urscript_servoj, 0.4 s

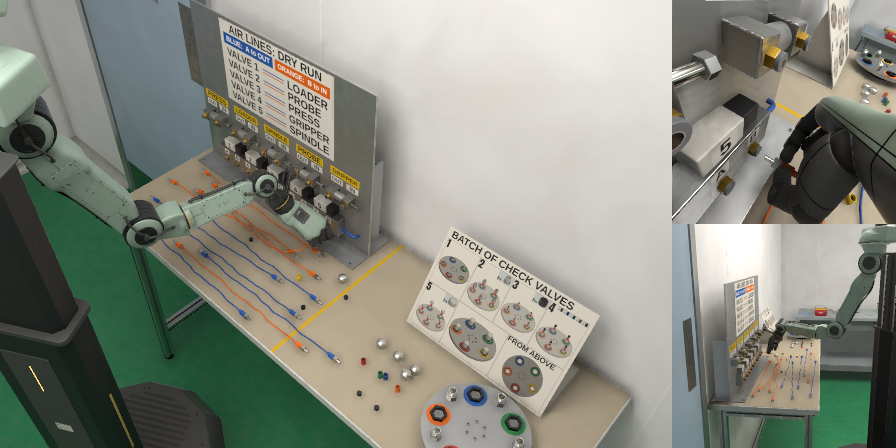R joints 47 19 76 -25 -66 75, 478 -510 63, 32 -7 -95, -35 -93 -5, 1, tips 23 41 129, 25 66 131, 8 55 75, -13 52 67. Torso joints 792. Base. Camera -845 -903 1464, 69 18 -70, 25 -97 0
servoj([0.8144, 0.3361, 1.3273, -0.4447, -1.1559, 1.3118])
rq_move(254)
set_thumb([0.023, 0.041, 0.129])
set_index([0.025, 0.066, 0.131])
set_middle([0.008, 0.055, 0.075])
set_ring([-0.013, 0.052, 0.067])
set_torso([0.792])
set_base([0.000, 0.000, 0.0000])

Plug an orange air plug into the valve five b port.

servoj([0.8033, 0.3678, 1.2909, -0.4657, -1.2007, 1.3319])
set_thumb([0.024, 0.049, 0.126])
set_index([0.027, 0.058, 0.126])
